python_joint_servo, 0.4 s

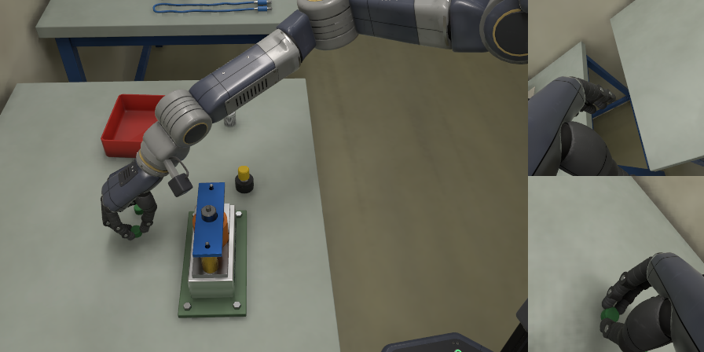R joints 39 74 -98 60 64 -40 26, 664 -247 48, 0 0 -100, 99 11 0, 10, tips 15 33 124, 24 57 126, 6 59 125, -10 42 56, -22 42 51. L joints 69 61 -48 123 59 -107 25, 413 302 276, 0 0 -100, -100 0 0, 96, tips 15 12 123, 21 -106 124, 4 -106 125, -13 -107 122, -28 -104 102. Torso joints 612. Base. Camera 540 358 760, -12 -69 -71, -98 18 -1
right.servo_j([0.685, 1.287, -1.714, 1.047, 1.118, -0.703, 0.445])
right.gripper.move(0.010)
right.move_thumb(0.015, 0.033, 0.124)
right.move_index(0.024, 0.057, 0.126)
right.move_middle(0.006, 0.059, 0.125)
right.move_ring(-0.010, 0.042, 0.056)
right.move_little(-0.022, 0.042, 0.051)
left.servo_j([1.203, 1.061, -0.831, 2.146, 1.024, -1.874, 0.442])
left.gripper.move(0.096)
left.move_thumb(0.015, 0.012, 0.123)
left.move_index(0.021, -0.106, 0.124)
left.move_middle(0.004, -0.106, 0.125)
left.move_ring(-0.013, -0.107, 0.122)
left.move_little(-0.028, -0.104, 0.102)
torso.move(0.612)
base.move(0.000, 0.000, 0.000)

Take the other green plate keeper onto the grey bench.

right.servo_j([0.643, 1.223, -1.705, 0.920, 1.115, -0.636, 0.392])
right.gripper.move(0.000)
right.move_thumb(0.018, 0.054, 0.117)
right.move_index(0.022, 0.046, 0.122)
right.move_middle(0.006, 0.050, 0.120)
right.move_ring(-0.011, 0.042, 0.056)
right.move_little(-0.021, 0.041, 0.051)
